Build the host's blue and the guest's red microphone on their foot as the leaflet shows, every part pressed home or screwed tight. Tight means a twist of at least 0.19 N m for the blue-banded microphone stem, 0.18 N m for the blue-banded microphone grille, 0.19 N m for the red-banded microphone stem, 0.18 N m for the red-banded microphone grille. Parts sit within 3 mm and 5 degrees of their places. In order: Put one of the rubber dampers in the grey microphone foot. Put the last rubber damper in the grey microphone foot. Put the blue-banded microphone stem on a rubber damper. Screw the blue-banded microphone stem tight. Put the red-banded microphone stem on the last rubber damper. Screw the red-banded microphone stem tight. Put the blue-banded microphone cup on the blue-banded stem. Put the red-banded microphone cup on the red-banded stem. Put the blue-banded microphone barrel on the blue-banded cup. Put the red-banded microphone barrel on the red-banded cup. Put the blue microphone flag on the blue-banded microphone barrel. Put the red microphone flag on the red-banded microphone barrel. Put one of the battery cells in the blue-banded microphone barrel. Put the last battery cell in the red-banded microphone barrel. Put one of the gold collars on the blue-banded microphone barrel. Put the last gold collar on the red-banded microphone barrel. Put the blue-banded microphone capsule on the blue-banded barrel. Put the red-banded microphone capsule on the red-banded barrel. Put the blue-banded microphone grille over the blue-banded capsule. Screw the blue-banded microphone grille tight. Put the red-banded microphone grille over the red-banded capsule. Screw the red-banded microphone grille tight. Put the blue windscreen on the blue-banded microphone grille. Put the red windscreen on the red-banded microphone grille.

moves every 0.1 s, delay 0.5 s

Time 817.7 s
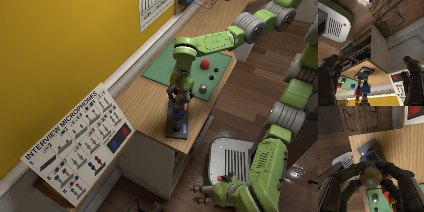C550 R520683411500600500427500568017t519483646i518517646m482517645r482482646e586624453 L546696321483587546407500464126t518574647i518426647m482426647r482574647e599648358

R502502501500542500500
R501502501500542500500
R501502501500542499500i501472486m501476489r501526488
R501502501500541499500
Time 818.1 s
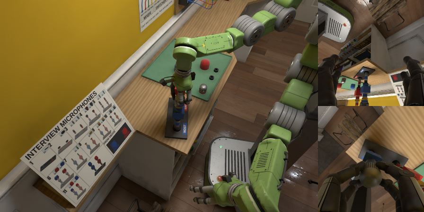C550 R520683411499600500480500598017t519483646i518517646m482517645r482482645e586627453 L546696321483587546407500464126t518574647i518426647m482426647r482574647e599648358

R502502501500539500500
R502501501500537500500
R501502501500535500500i501472486m501476489r501526488
R501502501500533500500i501472486m501476489r501526488
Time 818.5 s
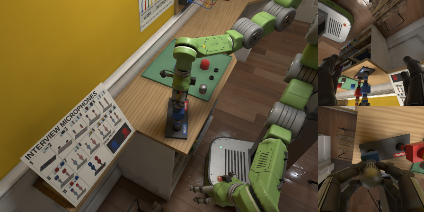C550 R521683412500600500542500591017t519483646i518517646m482517645r482482645e586629453 L547696321483587546407500464126t518574647i518426647m482426647r482574647e599648358

R502501501500530500500i501472486m501476489r501526488
R501501501500527500500i501472486m501476489r501526488
R501502501500525500500i501472486m502476489r502526488
R501502501500523500500t498518492i502472486m502476489r502526488
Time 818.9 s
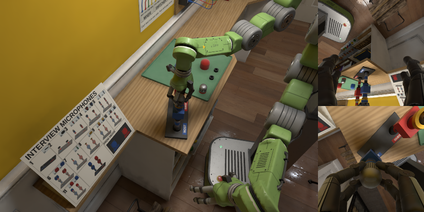C550 R521683412500600500584500555017t519483645i518517646m482517645r482482645e585632453 L546696321483587546407500464126t518574647i518426647m482426647r482574647e599648358

R501501501500521500500i502472486m502476489r502526488
R501501501500519499500i502472486m502476489r502526488
R501501501500518499500i502472486m502476489r502525488
R501502501500518500500i502472486m502476489r502525488
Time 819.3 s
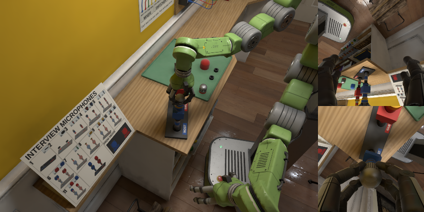C550 R521683411500600500599500516017t519483645i518517646m482517645r482482645e585633452 L546696321483587546407500464126t518574647i518426647m482426647r482574647e599648358

R501502501500518500500i502472486m502476489r502525488
R501501501500518500500i502472486m502476489r502525489
R501501501500519500500i502472486m502476489r502525489
R501501501500519500500i502472486m502476489r502525489
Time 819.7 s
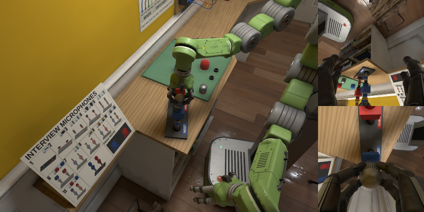C550 R521683411500600500599500486017t519483646i518517646m482517645r482482645e585634452 L546696321483587546407500464126t518574647i518426647m482426647r482574647e599648358

R501501501500518500500i502472486m502476489r502525489
R501502501500518500500i502472486m502476489r502525489
R501501501500518500500i502472486m502476490r502525489
R501501502500518500500i502472486m502476490r502525489
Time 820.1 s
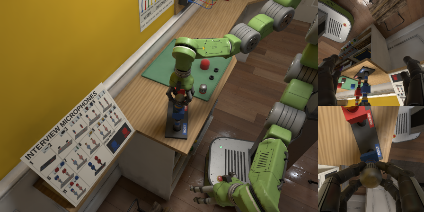C550 R521683411500600500591500459017t519483646i518517646m482517645r482482645e585635452 L547696321483587546407500464126t518574647i518426647m482426647r482574647e599648358

R501502501500518500500i502472486m502476490r502525489
R501501501500519500500i502472486m502476489r502525489
R501501502500519500500i502472486m502476489r502525489
R501501502500518500500i502472486m502476489r502525489
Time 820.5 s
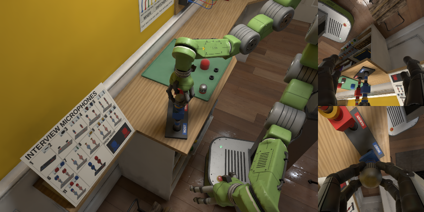C550 R521683411500600500576500435017t519483646i518516646m482517645r482482645e585636452 L547696321483587546407500464126t518574647i518426647m482426647r482574647e599648358

R501502501500518500500i502472486m502476489r502525489
R501502501500518500500i502472486m502476489r502525489
R502501502500518500500i502472486m502476489r502525489
R501501502500518500500i502472486m502476489r502525489
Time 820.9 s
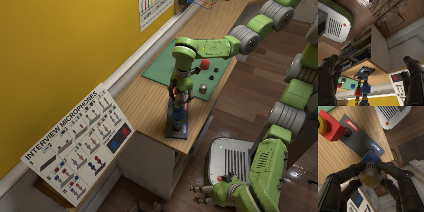C550 R521683411500600500555500417017t519483645i518517646m482517645r482482645e585637452 L546696321483587546407500464126t518574647i518426647m482426647r482574647e599648358

R501501501500519500500i502472486m502476489r502525489
R501502501500519500500i502472486m502476489r502525489
R501502501500518500500i502472486m502476489r502525489
R502501502500518500500i502472486m502476489r502525489
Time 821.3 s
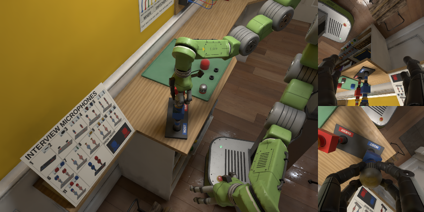C550 R521683411500600500531500405017t519483646i518516646m482517645r482482645e585637452 L547696321483587546407500464126t518574647i518426647m482426647r482574647e599648358

R501501502500518500500i502472486m502476489r502525489
R501501501500518500500i502472486m502476489r502525489
R502501501501519500500i502472485m502476489r502525489
R502502502500519500500i502472485m502476489r502525489
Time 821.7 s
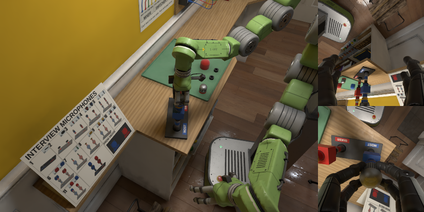C550 R521683410500600500503500400017t519483645i518516646m482517645r482482645e584638452 L547696321483587546407500464126t518574647i518426647m482426647r482574647e599648358

R501501502500518500500i502472486m502476489r502525489
R501501502500518500500i502472486m502476489r502525489
R501501501500518500500i502472486m503476489r503525489
R501501501500518500500i502472486m503476489r503525489
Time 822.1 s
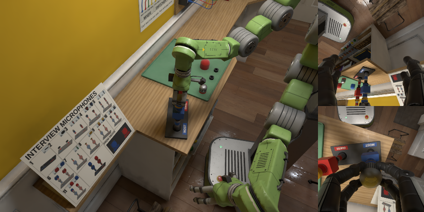C550 R521683410500600500475500403017t519483646i518516646m482517645r482482645e584639452 L546696321483587546407500464126t518574647i518426647m482426647r482574647e599648358

R502502502500519500500t499519491i502472486m503476489r503525489
R502501502500519500500i503472486m503476489r503525489
R502501502500518500500i503472486m503476489r503525489
R501502501500518500500i503472486m503476489r503525489
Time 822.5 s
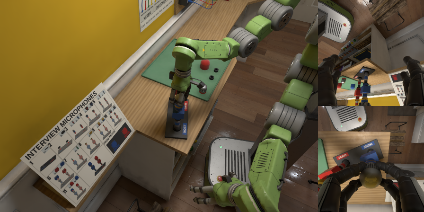C550 R521683410500600500450500414017t519483646i518516646m482517645r482482645e584639452 L546696321483587546407500464126t518574647i518426647m482426647r482574647e599648358

R501501501500518500500i503472486m503476489r503525489
R502501502500519500500i503472486m503476489r503525489
R502501502500519500500i503472486m503476489r503525489
R501501501500518500500i503472485m503476489r503525489
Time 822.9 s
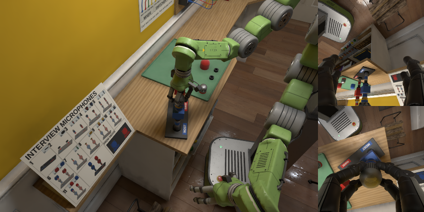C550 R521683410500600500428500431017t519483645i518516646m482517645r482482645e584640452 L546696321483587546407500464126t518574647i518426647m482426647r482574647e599648358

R502501501500518500500i503472485m503476489r503525489
R502502502500515500500i503472486m503476490r503525490
R502502502500508500500i503472486m503476490r503525490
Ri503472486m503476490r503525489
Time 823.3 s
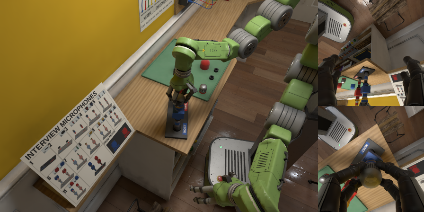C550 R521683410500600500411500454017t519483645i518516646m482517645r482482645e584640452 L546696321483587546407500464126t518574647i518426647m482426647r482574647e599648358

Ri503472486m503476490r503525489
Ri503472486m503476490r503525489
R501499501500500500500t499511495i502482492m502485494r502516494
Rt500502499i500497499m500497499r500503499
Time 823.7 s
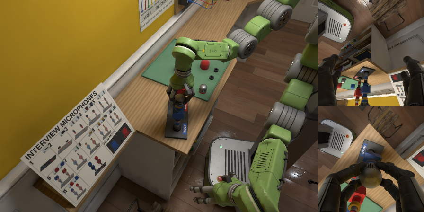C550 R520683410500600500404500473017t519483645i518516646m482517645r482482646e584641451 L547696321483587546407500464126t518574647i518426647m482426647r482574647e599648358

Rt500499500i500501500m500501500r500499500
Rt500499500i500501500m500501500r500499500
Rt500499500i500501500m500502500r500499500
Rt500498500i500502500m500502500r500498500
Rt499492500i500509500m500508500r500493500
Rt499489500i500511500m500510500r500490500
Rr500492500
Rt500497501i500504501m500504501r500497501
